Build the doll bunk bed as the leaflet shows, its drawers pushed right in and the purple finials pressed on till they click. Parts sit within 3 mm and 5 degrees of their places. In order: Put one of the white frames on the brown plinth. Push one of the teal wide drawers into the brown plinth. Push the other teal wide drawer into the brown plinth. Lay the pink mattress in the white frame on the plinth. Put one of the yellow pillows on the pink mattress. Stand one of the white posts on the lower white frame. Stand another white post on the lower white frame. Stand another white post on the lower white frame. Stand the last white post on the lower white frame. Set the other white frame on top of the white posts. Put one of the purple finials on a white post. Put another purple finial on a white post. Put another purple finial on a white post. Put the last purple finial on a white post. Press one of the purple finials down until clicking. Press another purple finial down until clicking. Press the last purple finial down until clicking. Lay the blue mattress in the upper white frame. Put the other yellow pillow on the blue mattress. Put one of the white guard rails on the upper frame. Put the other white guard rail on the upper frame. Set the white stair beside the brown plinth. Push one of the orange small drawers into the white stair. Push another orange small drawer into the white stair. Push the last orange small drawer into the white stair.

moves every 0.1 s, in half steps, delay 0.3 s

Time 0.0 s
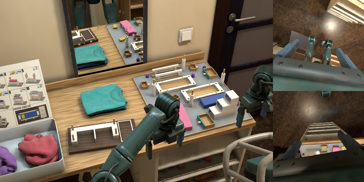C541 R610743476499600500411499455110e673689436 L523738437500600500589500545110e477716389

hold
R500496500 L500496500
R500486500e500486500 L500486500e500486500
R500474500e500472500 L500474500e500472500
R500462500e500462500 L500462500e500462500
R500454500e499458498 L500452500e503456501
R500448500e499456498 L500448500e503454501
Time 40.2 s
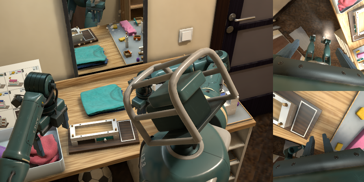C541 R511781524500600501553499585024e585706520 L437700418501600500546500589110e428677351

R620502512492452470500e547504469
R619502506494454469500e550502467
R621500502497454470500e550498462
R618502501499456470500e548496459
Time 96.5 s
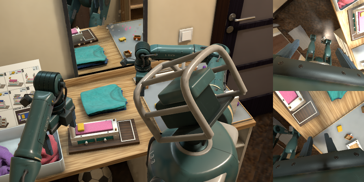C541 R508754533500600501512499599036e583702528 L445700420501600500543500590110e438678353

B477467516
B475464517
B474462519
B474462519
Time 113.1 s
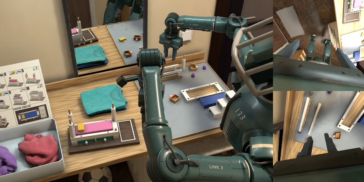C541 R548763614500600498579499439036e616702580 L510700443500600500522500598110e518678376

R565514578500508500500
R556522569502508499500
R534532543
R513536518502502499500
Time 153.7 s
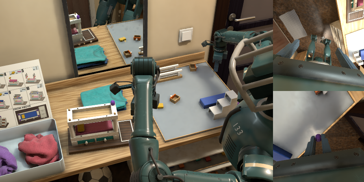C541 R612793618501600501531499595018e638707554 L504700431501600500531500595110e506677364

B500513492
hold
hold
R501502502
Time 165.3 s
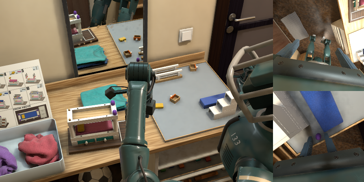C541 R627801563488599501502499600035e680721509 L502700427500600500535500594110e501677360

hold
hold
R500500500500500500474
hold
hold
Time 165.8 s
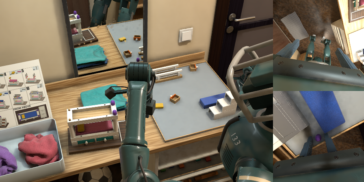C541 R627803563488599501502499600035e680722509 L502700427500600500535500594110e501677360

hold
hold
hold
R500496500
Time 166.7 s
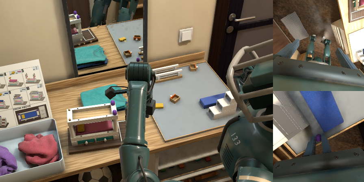C541 R627798563488599501502499600018e681720508 L502700427500600500535500594110e501677360

R500492500
hold
hold
R500474500
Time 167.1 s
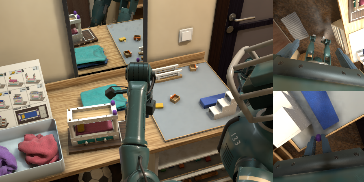C541 R627793562488599501502499600018e682718507 L502700427500600500535500594110e501677360

R500444500
R500416500e508480491
R500406500e507486492
R500420500
R500444500
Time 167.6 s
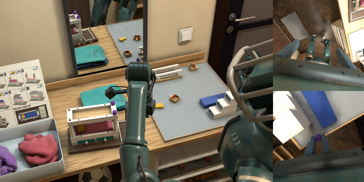C541 R627787563488599501502499600018e682716507 L502700427500600500535500594110e501677360

R500472500
hold
hold
hold
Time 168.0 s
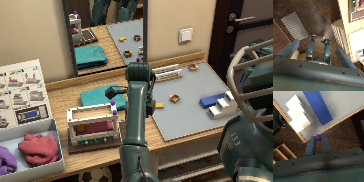C541 R627769563488599501502499600018e683713506 L502700427500600500535500594110e501677360

hold
B501499501
B504497509
B512494523
R498500501 B521490540
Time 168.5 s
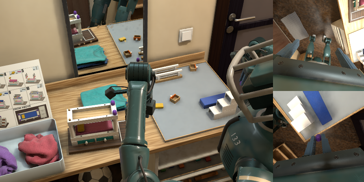C541 R627769563488599501502499600018e683713506 L502700427500600500535500594110e501677360

B528486554
B533484564
B536483568
B536483569
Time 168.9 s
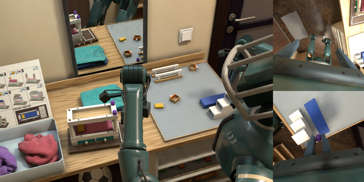C541 R605769571487599500491499600018e667713520 L495700422500600500525500597110e501677355

B533484565
B529486557
B522489543
B514493528
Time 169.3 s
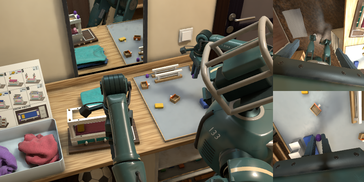C541 R561769579488599497471499596018e632712542 L483700412500600500504500600110e503678347

R502498499501500502500
hold
hold
hold
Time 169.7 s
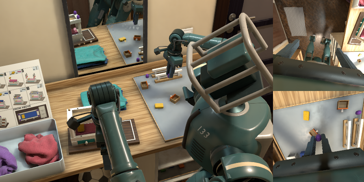C541 R540769580488599496462499593018e615712550 L478700406501600500495500600110e504678344

hold
hold
hold
R476496486500494500500
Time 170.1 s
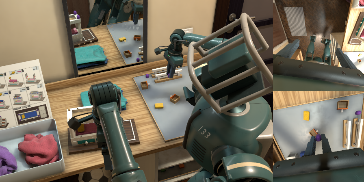C541 R542769580488599497463499593018e616713549 L479700406500600500496500600110e504677344

R447490473500490500500
R423486459500486500500e450498538
R412486451500482500500e437500543
R406484448500480500500e427494546
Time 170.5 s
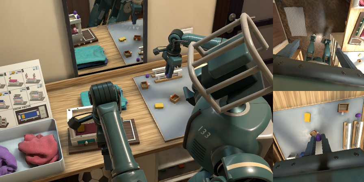C541 R536768577488599496459499591018e612712552 L479700406500600500496500600110e504677344

R405484446500480500500e417490545
R405484446500480500500e413490541
R405482446499480503500e407488535
R407482450499480503500e407490528
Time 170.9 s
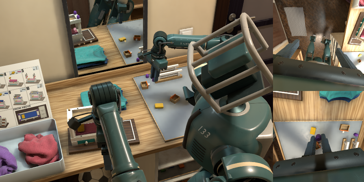C541 R517765566489599495447499585018e597711561 L479700406500600500495500600110e504678344

R407482450500480500500
R406484448500480500500
R406486448500480500500
R404484449501480502500
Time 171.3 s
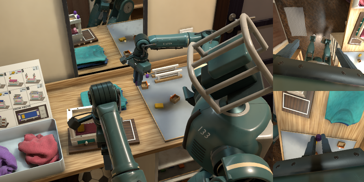C541 R496761555490599493435499576018e576708568 L479700406500600500496500600110e504677344

R405482446499480503500
R405482446498480501500
R403484447500480500500
R403484447501480502500e398480466
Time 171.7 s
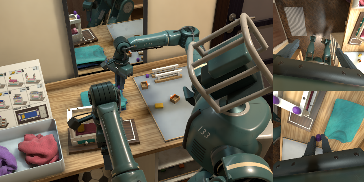C541 R478758545491599492425499567018e559705568 L479700406500600500495500600110e504677344

R406482448501480502500e403478459
R406482448501480502500e402484450
R405484446500482500500e403488440
R406486448500482500500e411486433
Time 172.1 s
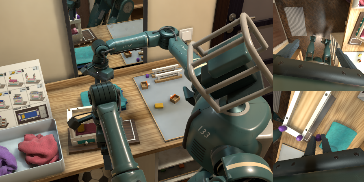C541 R455754532493599490415499553018e530700561 L479700406500600500495500600110e504677344

R409488450499480503500
R422500457499482503500
R440514468501486502500
R465526483
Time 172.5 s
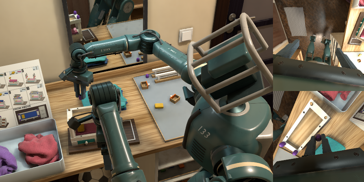C541 R435751520495599489408499540018e510698546 L479700406500600500496500600110e504677344

R486528496
R499518503
R501506502
hold
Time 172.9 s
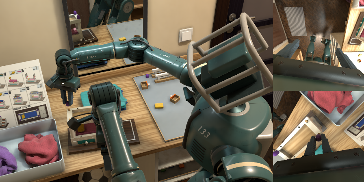C541 R427755516495599489406499534018e502700537 L479700406500600500495500600110e504677344

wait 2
R500510500
R501518502
R501520502
R501518502
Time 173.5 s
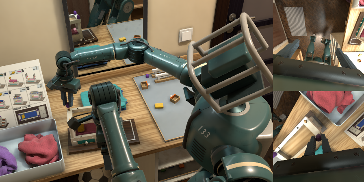C541 R427756516494599489406499534018e503700538 L479700406500600500495500600110e504677344

R500516500
R500512500
R500508500
hold
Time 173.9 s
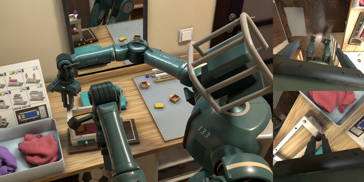C541 R427760516495599489406499534018e503702538 L479700406500600500496500600110e504677344

hold
hold
R500500500500500500517
hold
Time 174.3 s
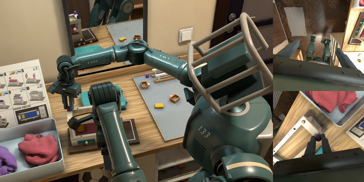C541 R427761516494599489406499534018e503702538 L479700406500600500496500600110e504677344

hold
hold
hold
hold
R501486502
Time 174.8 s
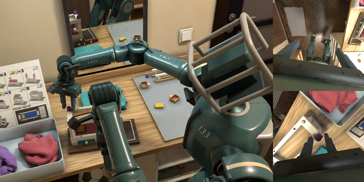C541 R427761516494599489406499534035e503702538 L479700406500600500496500600110e504677344

R502466503
R519462521500506500500
R543484551502514499500
R562506575503518498500
R568520583502520499500
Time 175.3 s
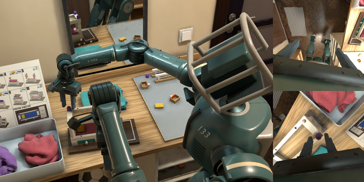C541 R427758516494599489406498534035e503701538 L479700406500600500495500600110e504677344

R568524583502520499500
R569528585502520496500
R571528584502520496500
R568528583502520499500
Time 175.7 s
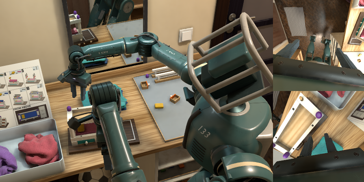C541 R440758532493599492412498547035e519701554 L479700406500600500496500600110e504677344

R569528585502520499500
R570528587502520496500
R568526583502520496500
R568526583502520496500
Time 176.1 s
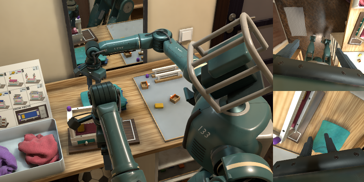C541 R455764551493600494420498560035e535704563 L479700406500600500495500600110e504677344

R570526582502522499500
R570526582502520499500
R571526584502520496500
R572528586502520496500
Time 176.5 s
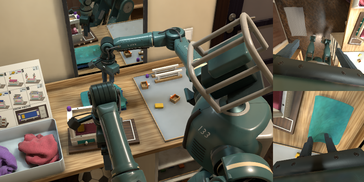C541 R470770569495600497430499571035e549705567 L479700406500600500495500600110e504677344

R573530583501520497500
R570528582502520499500
R567524581503520498500e530504499
R570524582502522496500e522506499
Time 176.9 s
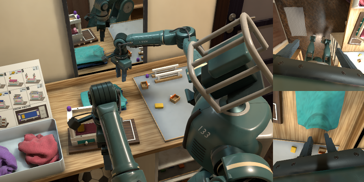C541 R485776587496600499442499581035e559705568 L479700406500600500495500600110e504677344

R570526582501522497500e512504498
R568526583501520497500e503500498
R566530580502518496500e492502498
R560536572502518496500
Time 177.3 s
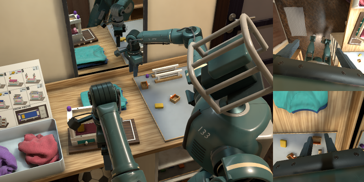C541 R500782605498600500455499589035e564706569 L479700406500600500495500600110e504678344

R544540553502514499500
R522542527
R507532508502502499500
R501514502
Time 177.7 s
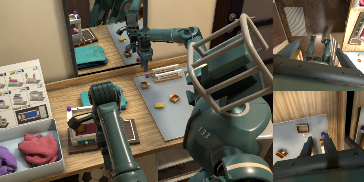C541 R514789621500600501468499595035e560707568 L479700406500600500495500600110e504678344

hold
R500500500
hold
R500510500
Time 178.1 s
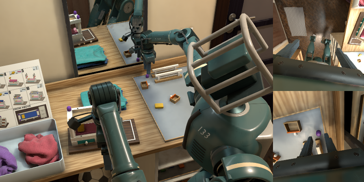C541 R516794623500600502470499595035e558708568 L479700406500600500495500600110e504678344

R500526500
R500534500
R500530500
R501526502
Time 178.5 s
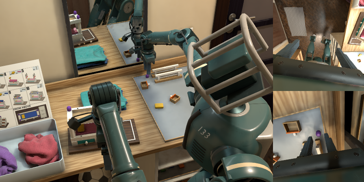C541 R516796623500600502470499595035e557708568 L479700406500600500495500600110e504678344

R501522502
R498516501
hold
R500502500
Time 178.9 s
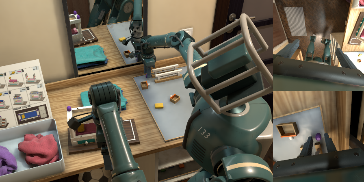C541 R516803623500600502470499595035e552711567 L479700406500600500495500600110e504678344

hold
hold
R500502500500500500474
hold
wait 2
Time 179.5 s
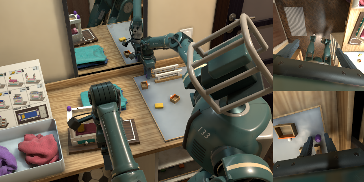C541 R516803623500600502470498595035e551712567 L479700406500600500496500600110e504678344

hold
hold
R501490497
R501470497
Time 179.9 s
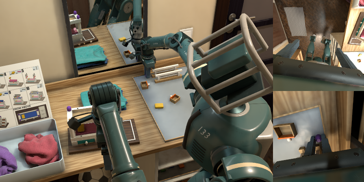C541 R516803624500600502470498595018e551712567 L479700406500600500496500600110e504678344

R500454500
R500452500
R502466499
R503486501
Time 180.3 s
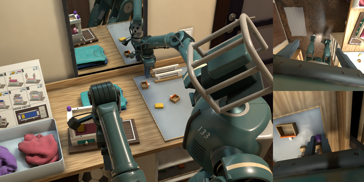C541 R516799623500600502470498595018e555709568 L479700406500600500495500600110e504678344

R500498500
hold
hold
hold
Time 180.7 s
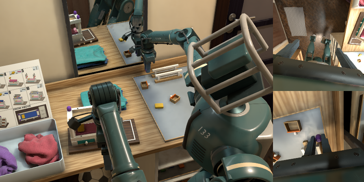C541 R516793623500600502470498595018e558708568 L479700406500600500495500600110e504678344

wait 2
R502500499
hold
R500500500
hold
R498498497
R490478483498506501500
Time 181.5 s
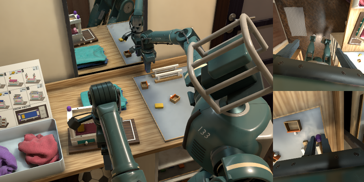C541 R516794623500600502470498595018e558708568 L479700406500600500496500600110e504678344

R478458466498512501500
R461454444500518500500
R446462425500522500500
R438470416499522498500
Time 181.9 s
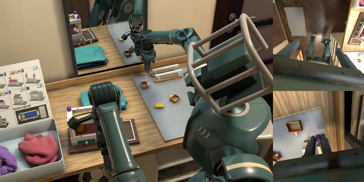C541 R515792621500600501471499596018e560707568 L479700406500600500495500600110e504678344

R439472413499524498500
R439474413498524501500
R439474413498524501500
R436474412500524500500
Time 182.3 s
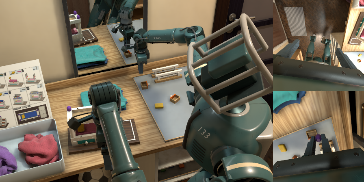C541 R503783604501600502488499599018e565705569 L479700406500600500495500600110e504678344

R436474412500524500500
R438474411500524500500
R439472413498524501500
R439472413498524501500e449500495
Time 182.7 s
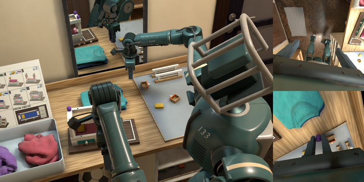C541 R490777586501600502505498600018e560705569 L479700406500600500495500600110e504678344

R439474413499524498500e441494490 Le500498500
R437474414500524500500
R437470414500524500500
R440474412500522500500
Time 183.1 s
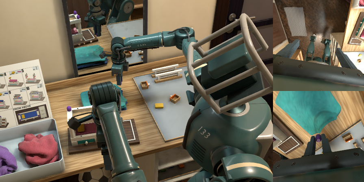C541 R476771567500600501523499597018e549705567 L479700406500600500496500600110e504677344

R439474413498522501500
R438472411498524501500
R439472413500524500500
R439472413500524500500
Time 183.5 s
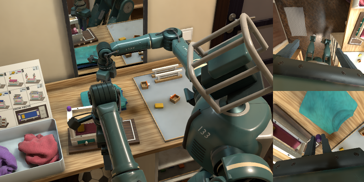C541 R463765548501600501539498592018e535704563 L479700406500600500495500600110e504677344

R437472414500524500500e426484450
R436472412500524500500e426482443
R436472412501524502500e427482436
R440474415501522502500
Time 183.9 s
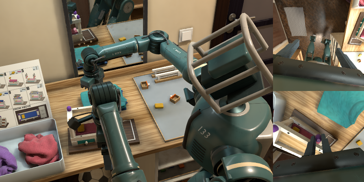C541 R450759529501600501555499583018e518702553 L479700406500600500496500600110e504677344

R442476418498522501500
R448492429498520501500
R459508445500516500500
R478522469501510502500
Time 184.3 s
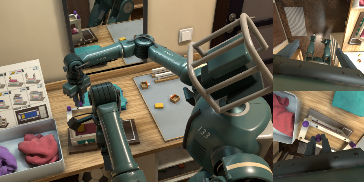C541 R436753510501600501569499572018e503699539 L479700406500600500495500600110e504677344

R492526491
R500518500
hold
hold
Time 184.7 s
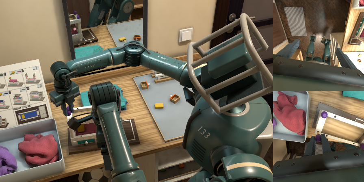C541 R429755500501600501576499565018e498700531 L479700406500600500495500600110e504677344

hold
R499508503499500498500
R500518504
R499520503
